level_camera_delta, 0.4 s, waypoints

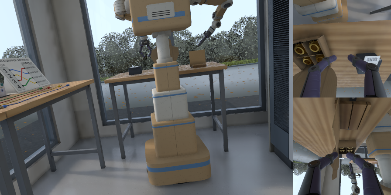R 498 -16 2040, -71 70 8, -12 0 -99, 21, tips 0 -19 146, 0 19 147. L -4 15 1985, 2 98 17, -99 0 12, 29, tips 0 23 146, 0 -22 146. Base. Camera 1004, -3 20 98, 99 13 0

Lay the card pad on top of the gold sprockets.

R494511527500500499501i500500500 L500500500500500500486t500493499i500511498 B500500500
